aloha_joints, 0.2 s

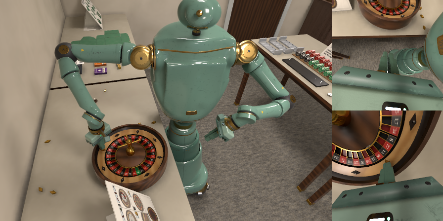R joints 27 99 -62 124 90 -62 2, 255 -456 915, 0 -1 -100, 75 -66 1, 0. L joints 43 44 -59 128 98 -79 -8, 309 45 987, -9 -65 -75, -99 15 0, 4. Torso joints 394. Base. Camera 913 -244 1754, -72 11 -68, 12 99 3
[0.742, 0.763, -1.031, 2.238, 1.714, -1.382, -0.132, 0.04, 0.463, 1.736, -1.077, 2.168, 1.563, -1.080, 0.029, 0.00, 0.394, 0.000, 0.000, 0.000]

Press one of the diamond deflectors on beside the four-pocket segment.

[0.747, 0.757, -1.033, 2.233, 1.716, -1.385, -0.128, 0.07, 0.454, 1.710, -1.086, 2.144, 1.546, -1.069, 0.024, 0.00, 0.394, 0.000, 0.000, 0.000]
